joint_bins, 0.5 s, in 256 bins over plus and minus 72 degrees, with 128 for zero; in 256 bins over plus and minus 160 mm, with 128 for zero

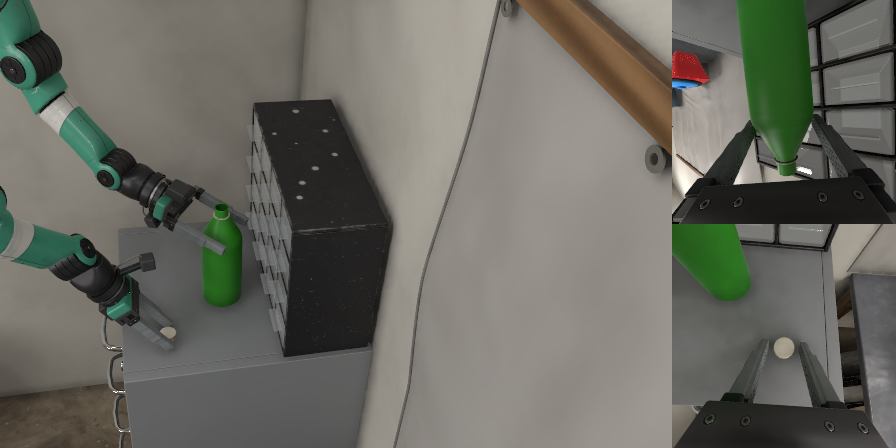R joints -30 -17 61 125 26 86, 212 -178 866, 57 -8 -82, -14 -99 0, 45. L joints -41 8 40 0 26 0, 349 -103 1013, 73 -63 -27, 66 75 1, 80. Torso joints 640. Base. Camera 82 -1142 1916, 32 71 -63, 93 -35 9

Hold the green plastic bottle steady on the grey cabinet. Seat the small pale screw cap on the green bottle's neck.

128 128 128 128 128 128 16 128 128 127 128 129 128 131 128 128 128 128
